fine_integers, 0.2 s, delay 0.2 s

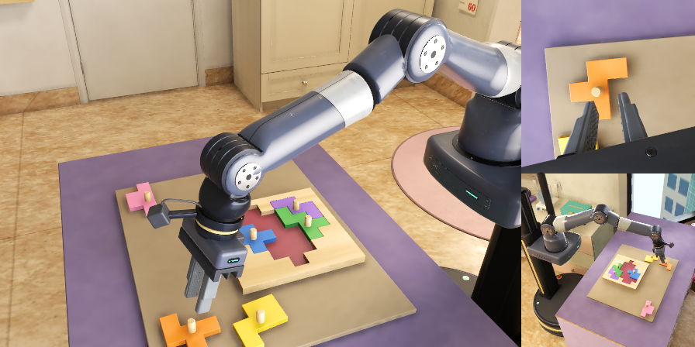R 773 181 68, 30 6 -95, 22 -98 1, 26. Base. Camera 868 702 621, -30 -79 -54, -94 35 0
77285,18128,6764,-30592,-3344,-4750,2551,0,0,0

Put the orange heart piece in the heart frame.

78953,19739,6002,-30319,-3893,-5344,2551,2,5,-1
